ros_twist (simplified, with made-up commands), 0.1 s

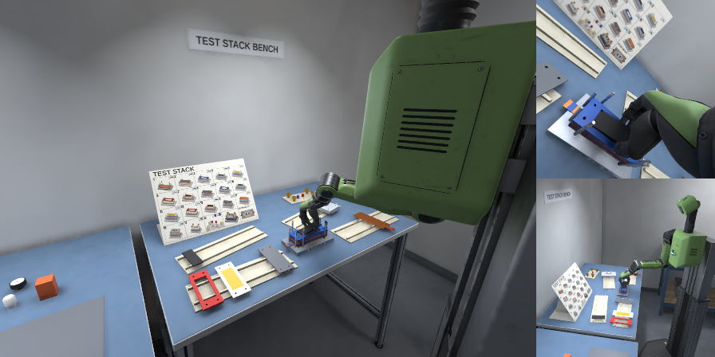R 360 -338 78, -13 -14 -98, 91 -42 -6, 32, tips 16 23 124, 24 70 126, 6 70 125, -10 43 56. Base. Camera 37 456 559, 52 -79 -32, -83 -55 1

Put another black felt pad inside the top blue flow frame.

twist: {linear: {x: 0.006, y: -0.004, z: -0.017}, angular: {x: 0.03, y: -0.03, z: 0.00}}
gripper: {position: 0.017}
thumb: {thumb_x: 0.000, thumb_y: 0.000, thumb_z: 0.000}
index: {index_x: 0.000, index_y: 0.000, index_z: 0.000}
middle: {middle_x: 0.000, middle_y: 0.000, middle_z: 0.000}
ring: {ring_x: 0.000, ring_y: 0.000, ring_z: 0.000}
cmd_vel: {linear: {x: 0.000, y: 0.000}, angular: {z: 0.00}}
